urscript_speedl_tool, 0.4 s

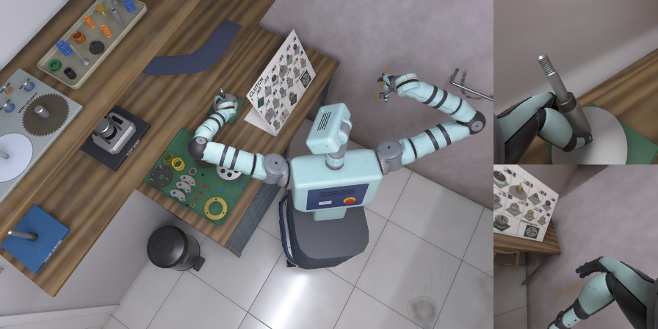R 469 1256 783, 0 100 0, -9 0 100, 81, tips 13 -10 103, 18 89 104, 3 89 105. L -238 1484 895, 19 91 37, 79 8 -61, 23, tips 16 -21 105, 19 -57 106, 6 -56 104. Base. Camera 2351, -8 93 35, 100 8 0

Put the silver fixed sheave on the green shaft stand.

speedl(in_tool([0.000, 0.000, 0.000, 0.00, 0.00, 0.00]), a=5) # right
rq_move(0) # right
set_thumb([0.000, 0.000, 0.000]) # right
set_index([0.000, 0.000, 0.000]) # right
set_middle([0.000, 0.000, 0.000]) # right
speedl(in_tool([-0.006, 0.002, 0.011, -0.01, 0.00, 0.00]), a=5) # left
rq_move(188) # left
set_thumb([0.000, 0.054, 0.017]) # left
set_index([0.003, -0.022, 0.005]) # left
set_middle([0.001, -0.029, 0.010]) # left
set_base([0.000, 0.000, 0.000])
